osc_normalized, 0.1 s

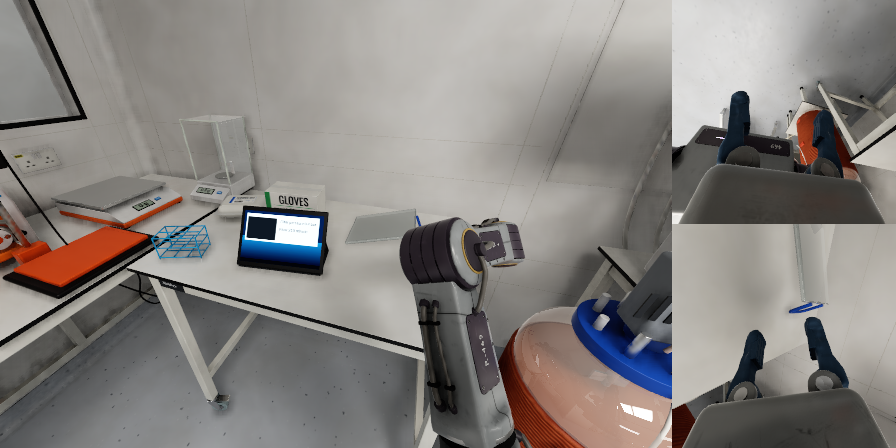R 66 -712 137, 32 -76 -57, 33 -47 82, 45. L 307 -51 194, 0 0 -100, 0 -100 0, 72. Base. Head -76 30. Camera 182 -88 551, 21 -84 -50, -97 -24 0

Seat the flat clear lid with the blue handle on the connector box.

[0.005, -0.099, -0.025, -0.099, -0.016, 0.048, -0.20, 0.000, 0.000, 0.000, 0.000, 0.000, 0.000, -1.00, 0.000, 0.000, 0.000, 0.000, 0.000]
